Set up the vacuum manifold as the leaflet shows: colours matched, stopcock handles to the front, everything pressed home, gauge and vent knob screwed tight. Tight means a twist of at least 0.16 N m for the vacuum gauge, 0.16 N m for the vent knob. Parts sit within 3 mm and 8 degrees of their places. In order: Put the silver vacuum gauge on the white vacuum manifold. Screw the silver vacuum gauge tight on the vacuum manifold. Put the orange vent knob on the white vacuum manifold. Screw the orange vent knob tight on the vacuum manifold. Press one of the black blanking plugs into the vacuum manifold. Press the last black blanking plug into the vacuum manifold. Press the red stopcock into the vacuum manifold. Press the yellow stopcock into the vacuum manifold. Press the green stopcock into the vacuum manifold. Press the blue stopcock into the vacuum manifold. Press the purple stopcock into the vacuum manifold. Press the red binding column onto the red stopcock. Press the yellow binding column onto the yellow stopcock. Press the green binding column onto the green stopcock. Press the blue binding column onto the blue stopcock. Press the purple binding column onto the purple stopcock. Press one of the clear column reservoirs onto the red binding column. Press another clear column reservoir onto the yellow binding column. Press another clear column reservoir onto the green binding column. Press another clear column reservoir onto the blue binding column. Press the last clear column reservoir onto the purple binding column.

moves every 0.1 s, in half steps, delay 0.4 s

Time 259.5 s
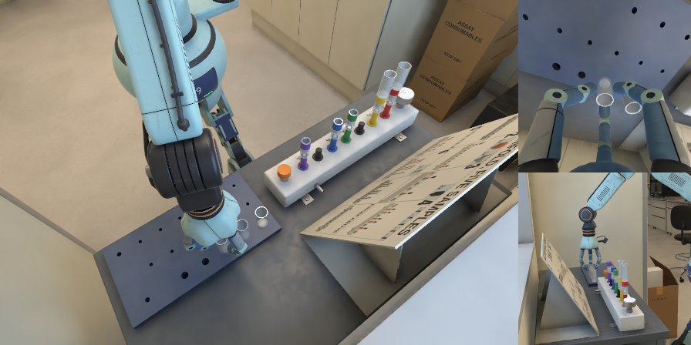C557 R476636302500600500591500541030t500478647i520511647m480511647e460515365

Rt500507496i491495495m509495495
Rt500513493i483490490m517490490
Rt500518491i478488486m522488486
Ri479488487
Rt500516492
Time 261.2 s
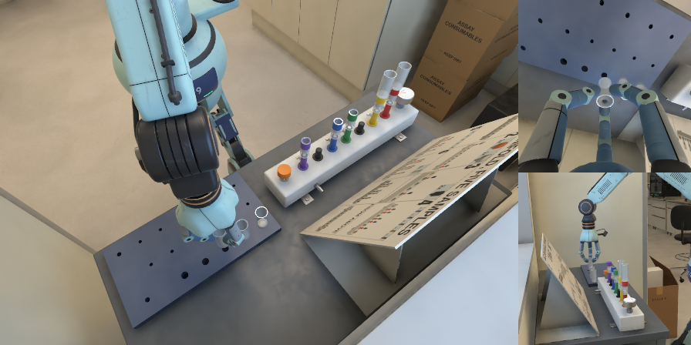C557 R476625303500600500591500541017t500484646i515508646m484509646e459510370

R573458562
R574464564
R575468566
R575472568
R575476568
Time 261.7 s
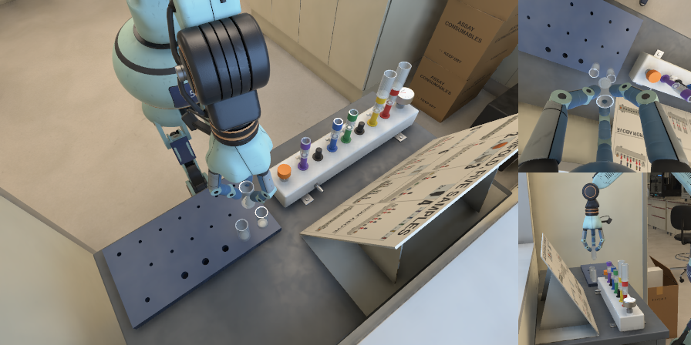C557 R491608316500600500591501541017t500484646i514508646m484509646e463499383

R576480570
R576482570
R575486568
R577490567
R574494564
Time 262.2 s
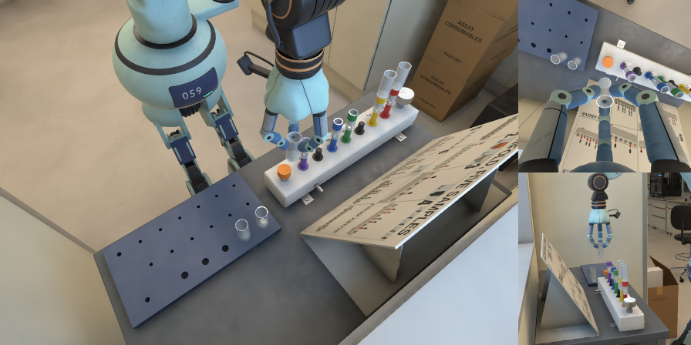C557 R512600334499600500591501541017t500484646i514508646m484509646e468493394

R566498557
R554502547
R543508537
R528514524
R515518513
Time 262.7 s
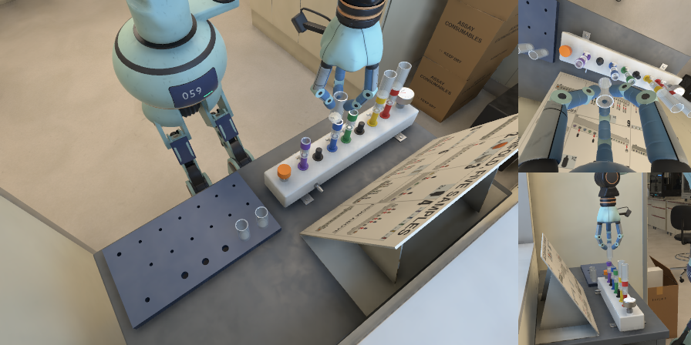C557 R533596353499600500591501541017t500484646i514508646m484509646e475493402

R506512504
hold
hold
hold
hold
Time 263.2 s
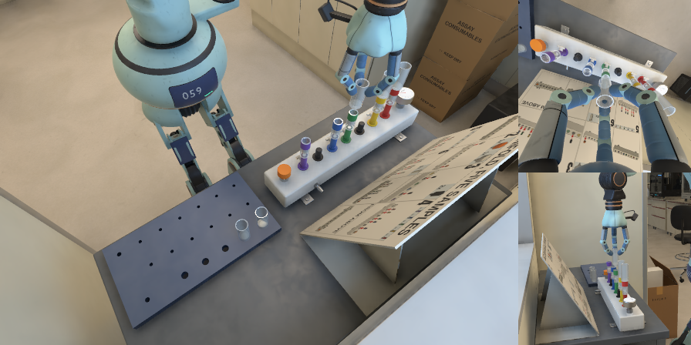C557 R544599362499600500591501541017t500484646i514508646m484509646e480495403

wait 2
R498502501499500498500
R498506501498500496500
R498510501
R498512501
R500516500
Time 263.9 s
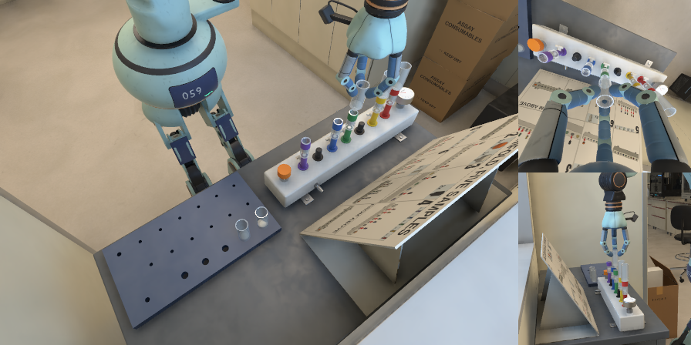C557 R544599362500600500591500541017t500484646i514508646m484509646e480495403

R500520500
R500518500
R500516500t499515492i480491488m522488486
hold
hold
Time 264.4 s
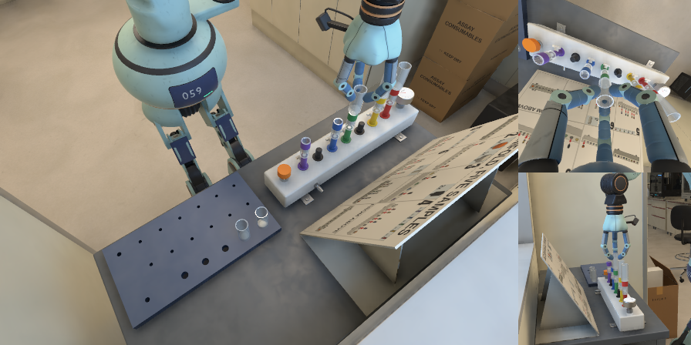C557 R543603362501600499591499541017t500484646i514508646m484509646e480495403

R502508499
R500506500
R500504500
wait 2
Rt500508497i489495495m512493494
Rt500500501i499500500m501500500
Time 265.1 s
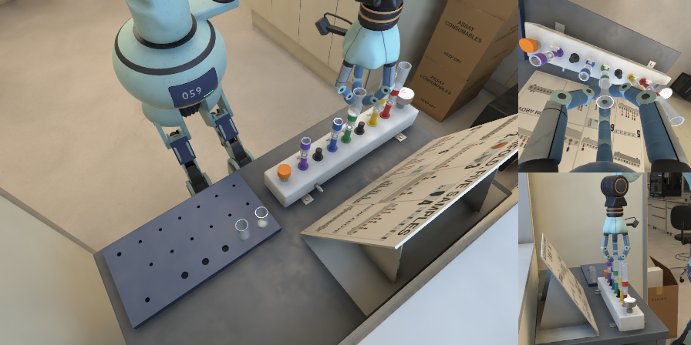C557 R543604362501600499591499541017t500485645i514508646m484509646e481496402

Rt500498500i502501500m498501500
R502504499t500496500i503502500m497502500
Rt500493500i506503500m495503500
Rt500492500i506504500m495503500
Rt500495500m497502500
R501496502
R500484500
R499468498
R495454498
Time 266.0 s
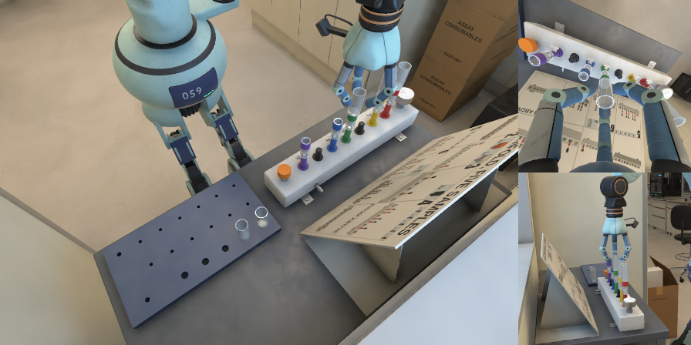C557 R544605362501600499591499541033t500476646i521512646m478512646e481496402

R487448491
R464470468501500502500
R442500446
R430518434
R425526434
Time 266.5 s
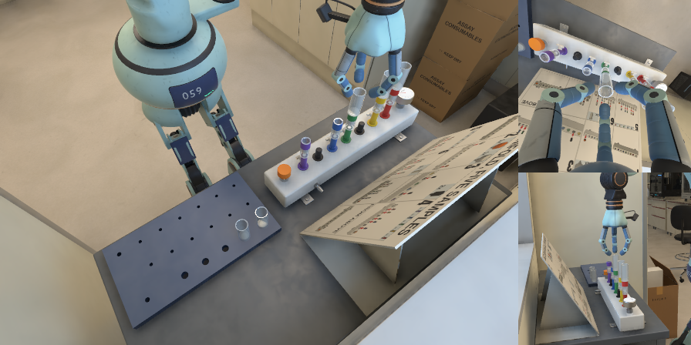C557 R543597361501600499591499541035t500475646i522513646m478513646e479494404

R428532435
R429536437
R430538434
R430540434
R431542436
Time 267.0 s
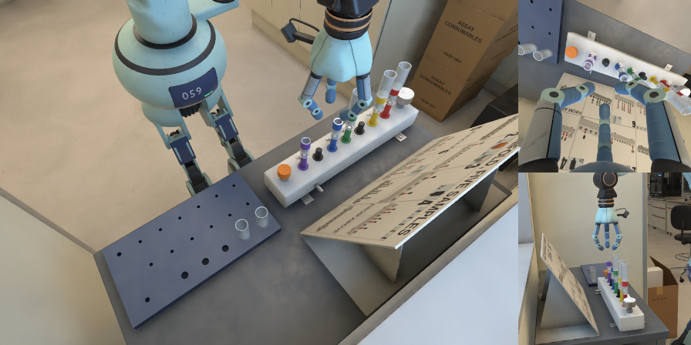C557 R526599346501600500591499541035t500475646i522513646m478513646e472492400

R430544434499500503500
R430544434
R433546437
R439546443
R446544449
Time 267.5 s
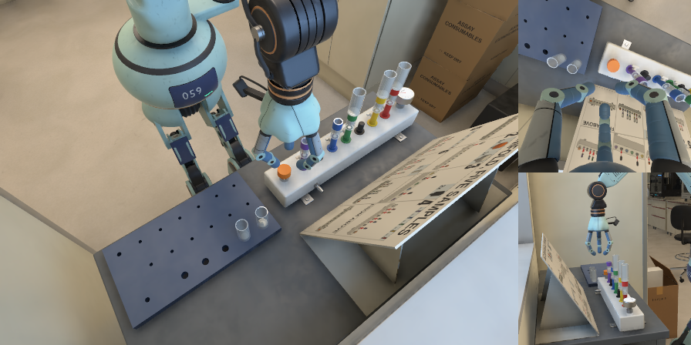C557 R506610328501600500591499541035t500475646i522513646m478513646e468496389

R457540461
R468536471
R480530483
R491522491
R496512497
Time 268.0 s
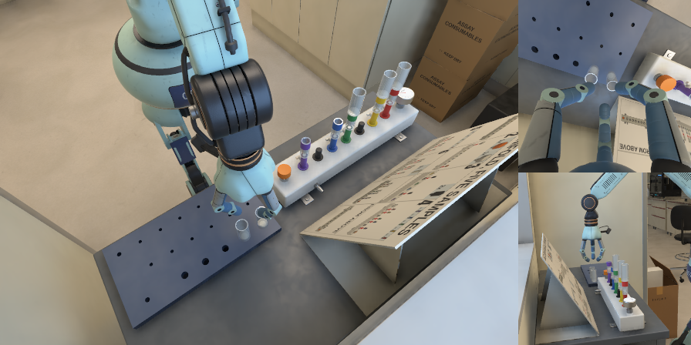C557 R489622312500600500591500541035t500475646i522513646m478513646e464505376

hold
hold
hold
hold
hold
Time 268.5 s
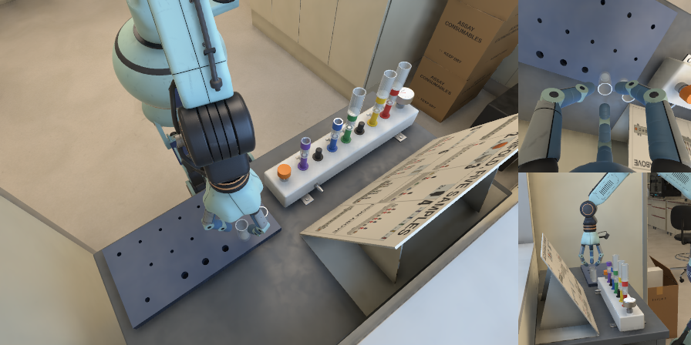C557 R485628309500600500591500541035t500475646i522513646m478513646e463510371

hold
R502518499
R502532499
R500534500
R500526500
R499516503
hold
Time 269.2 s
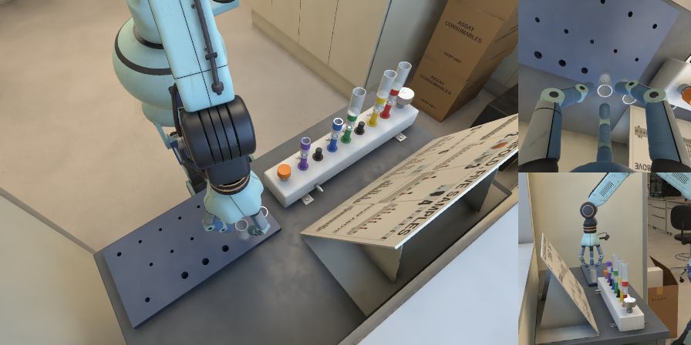C557 R485631309500600500591500541035t500475646i522513646m478513646e464510371

hold
hold
Rt500504500i497498500m504498500
hold
Rt500504500
Rt500504500i497498500m504498500
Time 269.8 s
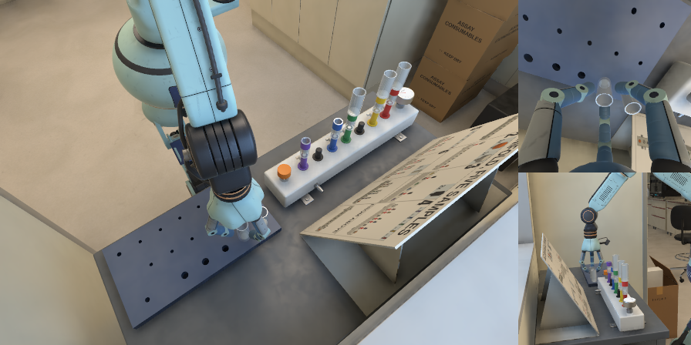C557 R485636309500600500591500541035t500475646i522513646m478513646e464513369

Rt500504500i497498500m503498500
Rt500504500m504498500
Rt500504500i497498500m504498500
Rt500499500i497498500m499500500
Rt500501500i499500500m501499499
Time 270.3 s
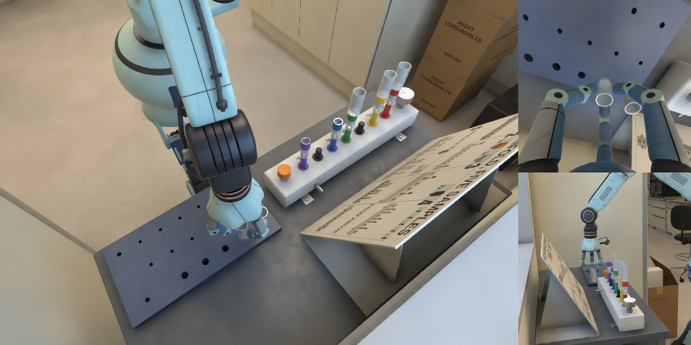C557 R485636309500600500591500541025t500481646i519511646m482510646e464513369

Rt500507497i492496496m510494495
Rt500513494i487492492m517490491
Ri486492492
Ri487493493m515491492
R500498500
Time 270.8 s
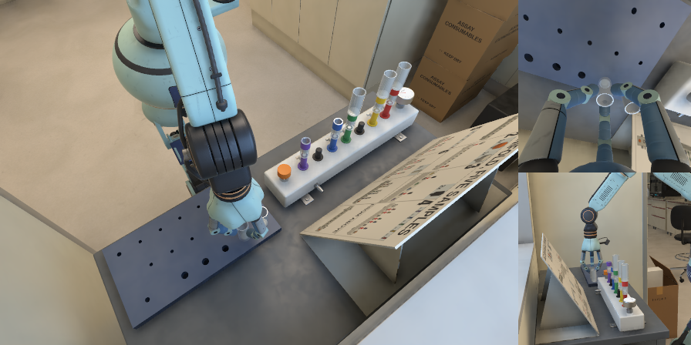C557 R485636309500600500591500541022t500482647i517510646m483510647e464513369

R500484500
R500466500
R503448501
R507434505
R519426520
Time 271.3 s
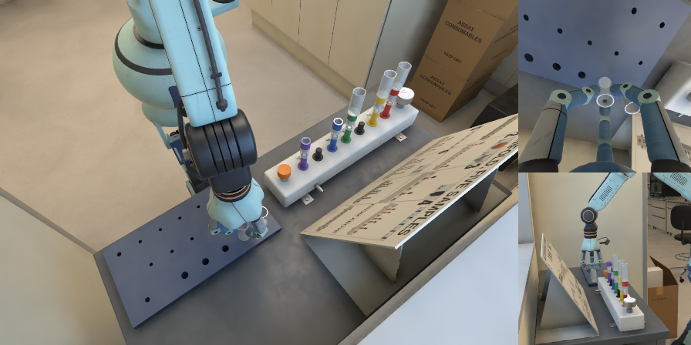C557 R485635309500600500591500541018t500484646i516508645m485509646e464513369

R535422534
R548428548t500512494i486494493m515490491
R559438558t500514493i484492491m517488489
R567446565t500515492i482491490m519487488
R572454569t500516492i481490489m521487487
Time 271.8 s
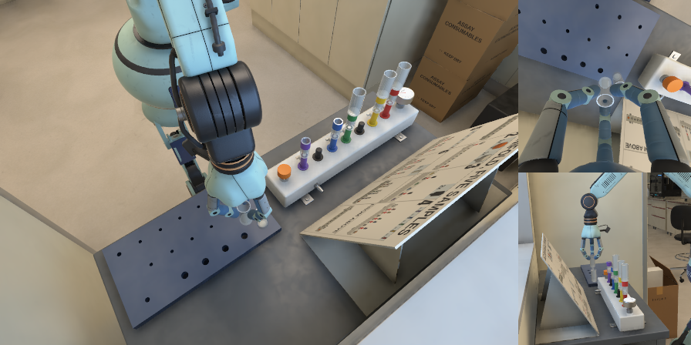C557 R488618312500600499591500541018t500484646i516508645m485509646e463505376

R573462571i482491490
R575470570
R575474570
R575478570t500513493i485493492m518488489
R571484568t500514493i483492491m520487488
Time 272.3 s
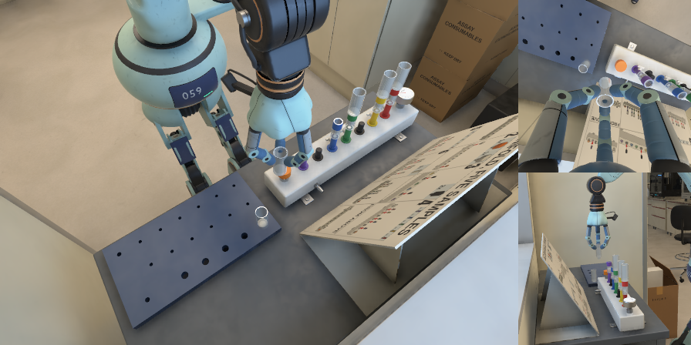C557 R506602329500600499591501541018t500484646i515508645m485509646e466495390

R567492563t500515492i482491490m521487487
R557500552
R543506539t500510495i488495494m515490491
R528514524
R513520514
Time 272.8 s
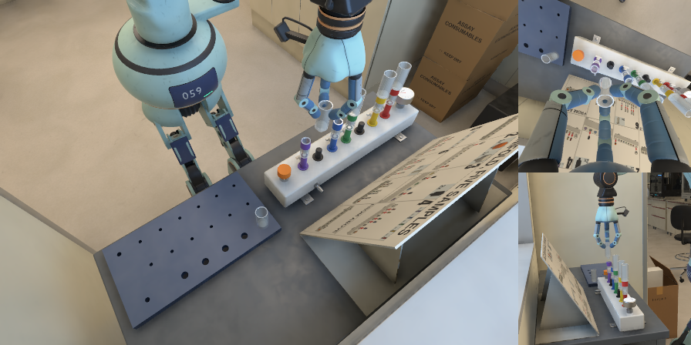C557 R526596348499600499591501541018t500484646i515508645m485509646e471492400

R504514505
hold
hold
hold
R500500500
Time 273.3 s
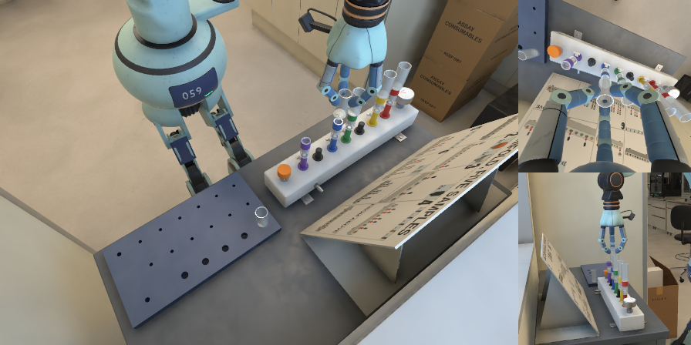C557 R535600356500600500591501541018t500484646i515509645m485509646e476493402

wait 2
R500502500499500498500
R500506500
R499508498
R499510498
R500516500
R500520500
R500518500
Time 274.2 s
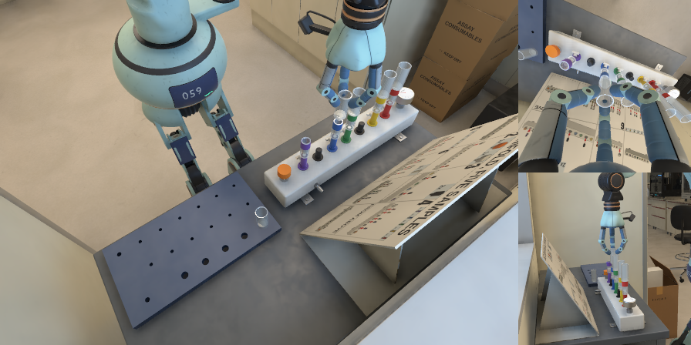C557 R535600356501600499591500541018t500484646i515509645m485509646e476493402

R500516500
Rt499512495i487495494m516490491
R500510500500500500500t499513494i485494493m518488490
R500508500t499515493i483492492m520487488
R500504500t499516492i482492491m521487487
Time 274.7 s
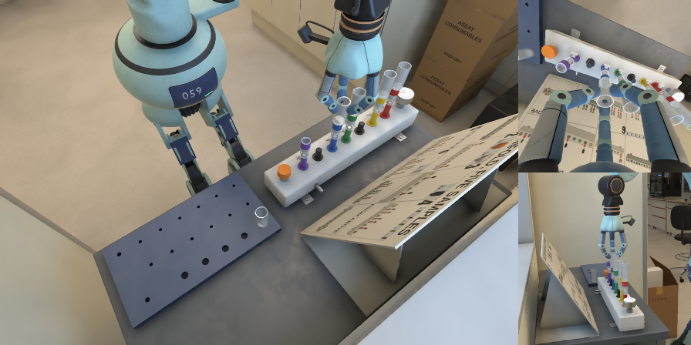C557 R535604356501600499591500541018t500484646i515509645m485509646e477494401

Rt499516492
Rt499515492i482492490
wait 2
R500504500t500508497i491496496m511493495
R500502500t500500501i500500501m501500500
Rt500498500i502501500m498501500
Rt500496500i503502500m497502500
Rt500493500i505503500m495503500
Rt500492500i507504501m495503500
Rt500495500i504502501m497502500
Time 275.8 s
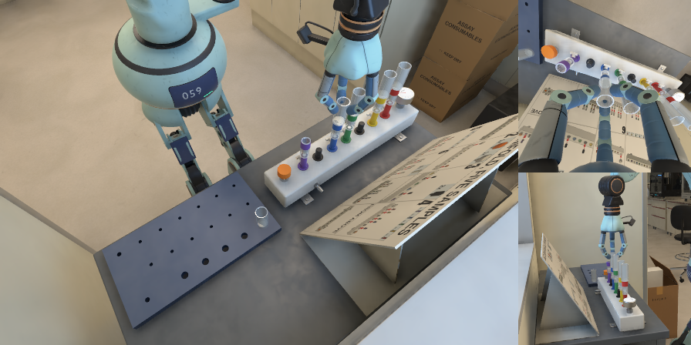C557 R535604356501600499591499541019t500484646i516509645m484509646e477494401

R500496500
R500482500
R499466498
R496454495
R487450486
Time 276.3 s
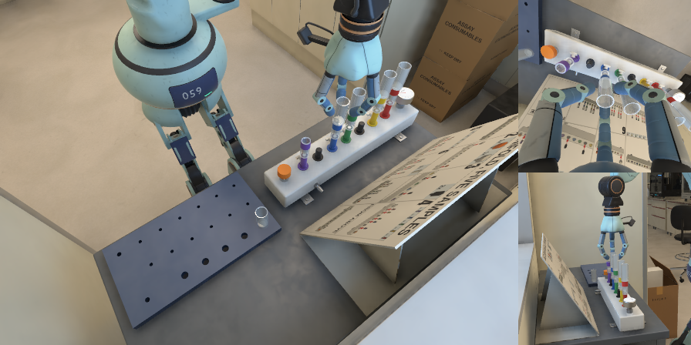C557 R535604356501600499591499541034t500475646i522513646m479513646e477494401

R464476462
R442514441
R433538431501500502500
R432546429
R433548432
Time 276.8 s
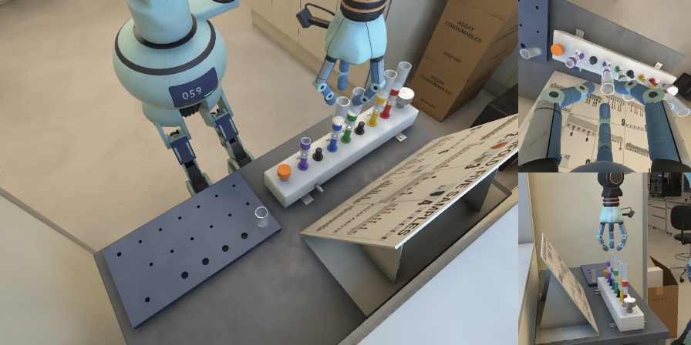C557 R534595354501600499591499541035t500475646i522513646m478513646e473491403

R434552434
R434556434
R435560436
R443558443
R450556449
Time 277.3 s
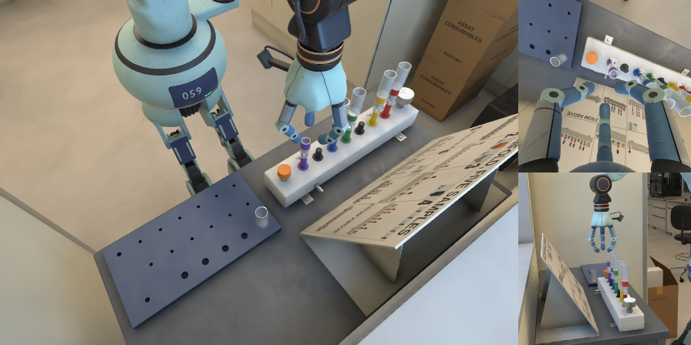C557 R516604337501600500591499541035t500475646i522512646m478513646e470494394

R459550458
R469544468
R480536483
R491528491501500502500
hold
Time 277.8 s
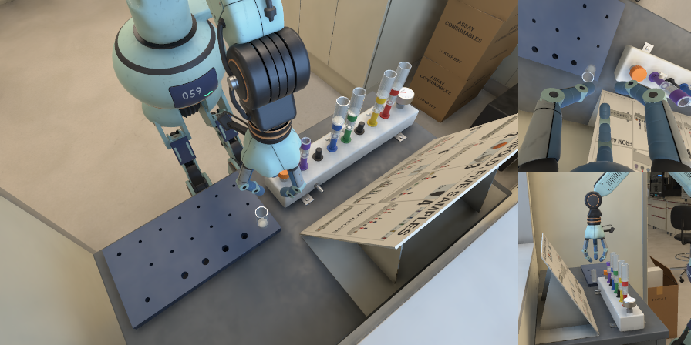C557 R499620320501600500591499541035t500475646i522512646m478513646e468503380

R500504500
hold
hold
hold
hold
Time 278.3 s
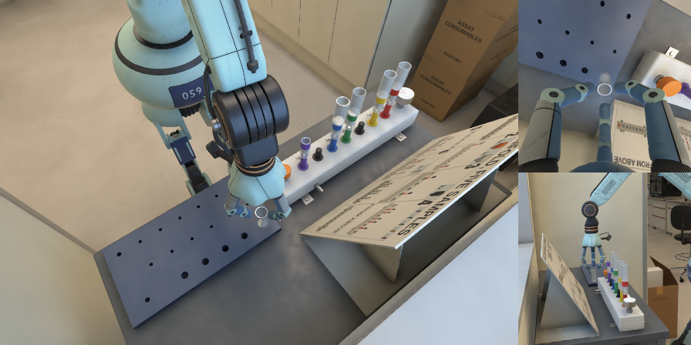C557 R495628315500600501591500541035t500475646i522512646m478513646e468508374

hold
R499516498
R501532497
R502534499
R502526499
R500514500
hold
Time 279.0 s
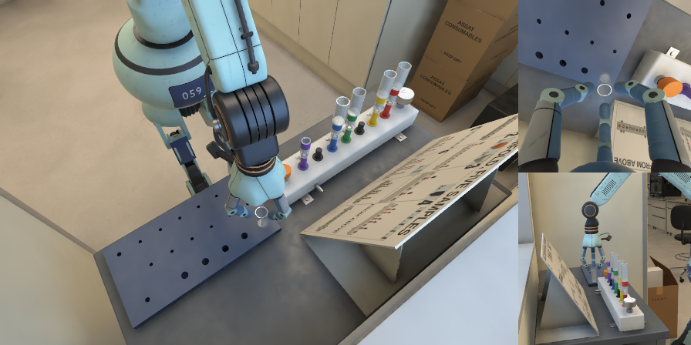C557 R495630315500600500591500541035t500475646i522512646m478513646e468509374

hold
hold
Rt500504500i496498500m503497500
hold
Rt500504500i496498500m504498500
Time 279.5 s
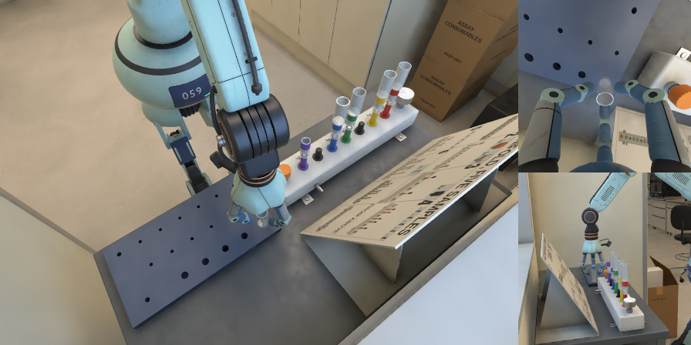C557 R495635315500600500591500541035t500475646i522512646m478513646e469512372

Rt500504500i496498500m504498500
Rt500504500i496498500m504498500
Rt500504500i496498500m504498500
Rt500502500i498499500m504498500
Rt500505497i492496496m507496496
Rt500511494i484491491m515491491
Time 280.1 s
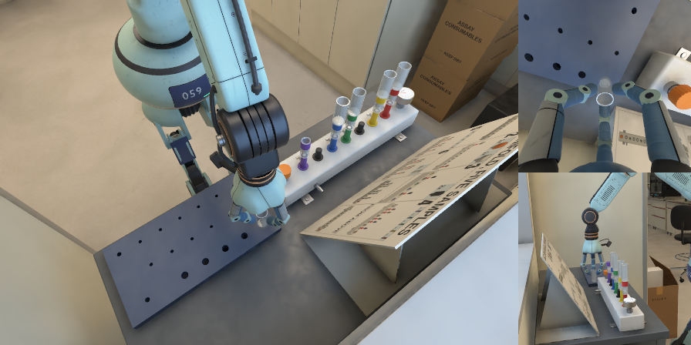C557 R495635315500600500591500541025t500480646i518510647m482510646e469512372

R500502500t500516491i478488486m521488486
hold
Rt500515493i480489488
hold
Ri480490488
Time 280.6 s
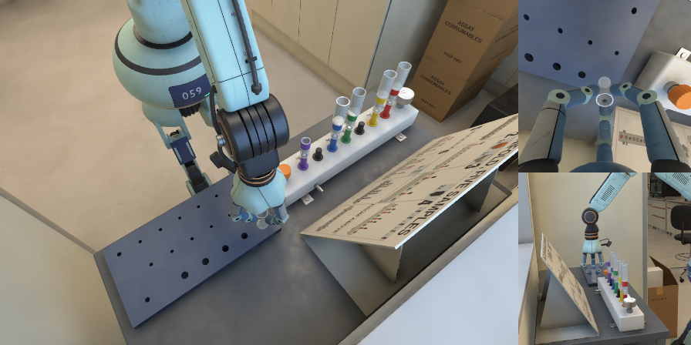C557 R495635315500600500591500541018t500483645i515508646m485509646e469512372

hold
R500492500
R500478500
R504464505
R510452511
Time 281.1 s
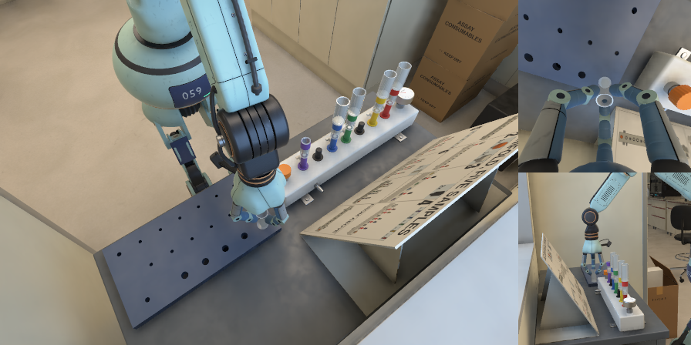C557 R495636315500600500591500541018t500483645i515508646m485509646e469512372

R518444523
R526438534
R534434546500500500500
R538434550
R543434552
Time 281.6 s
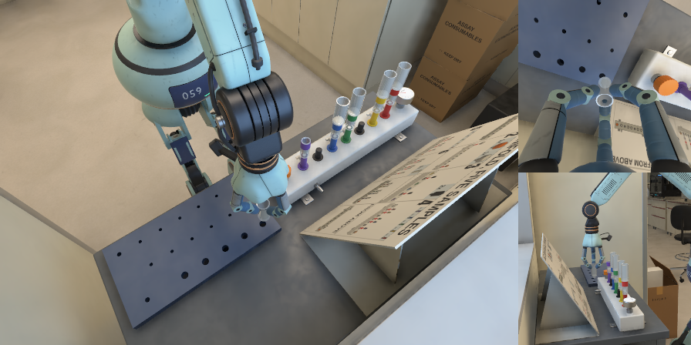C557 R496627317500600500591500541018t500483645i515508646m485509646e468508375

R545436556
R542444555
R541452551
R535462545
R530474539
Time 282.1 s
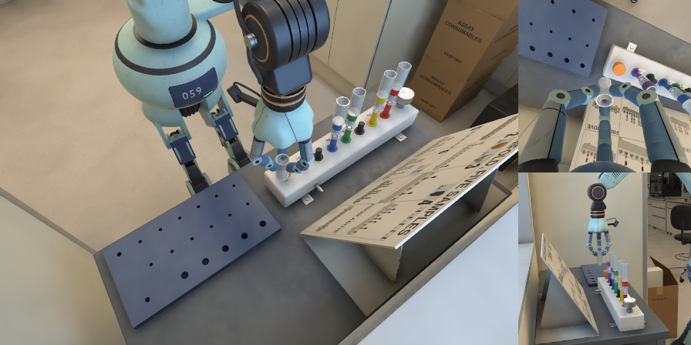C557 R507608330500600499591500541018t500484645i515508646m485509646e468497388

R521492530
R513508518
R506512508i480491488m520487487
hold
hold
